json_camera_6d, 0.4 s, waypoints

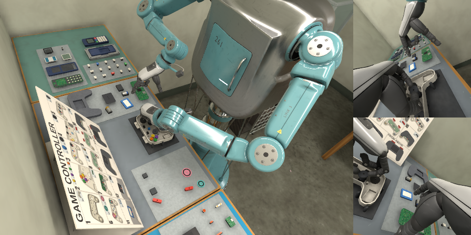R -126 -113 979, -15 64 75, -96 8 -26, 72, tips 15 -12 123, 15 105 124, 6 44 74. L -107 15 918, -17 45 88, 72 67 -20, 8, tips 18 -30 106, 18 -62 108, 6 -43 70. Base. Camera 756, 15 -64 -76
{"right": {"position": [-0.126, -0.113, 0.979], "rotation": [0.231, 0.761, -0.606, -0.961, 0.083, -0.263], "gripper": 0.072, "thumb": [0.015, -0.012, 0.123], "index": [0.015, 0.105, 0.124], "middle": [0.006, 0.044, 0.074]}, "left": {"position": [-0.107, 0.015, 0.918], "rotation": [0.674, -0.596, 0.436, 0.718, 0.666, -0.200], "gripper": 0.008, "thumb": [0.018, -0.030, 0.106], "index": [0.018, -0.062, 0.108], "middle": [0.006, -0.043, 0.070]}, "base": [0.000, 0.000, 0.000]}

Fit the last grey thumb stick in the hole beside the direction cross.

{"right": {"position": [-0.127, -0.113, 0.979], "rotation": [0.231, 0.761, -0.606, -0.961, 0.083, -0.263], "gripper": 0.072, "thumb": [0.015, -0.012, 0.123], "index": [0.015, 0.106, 0.124], "middle": [0.006, 0.044, 0.074]}, "left": {"position": [-0.106, 0.017, 0.921], "rotation": [0.671, -0.584, 0.456, 0.708, 0.687, -0.163], "gripper": 0.005, "thumb": [0.018, -0.031, 0.106], "index": [0.018, -0.059, 0.107], "middle": [0.006, -0.043, 0.070]}, "base": [0.000, 0.000, 0.000]}
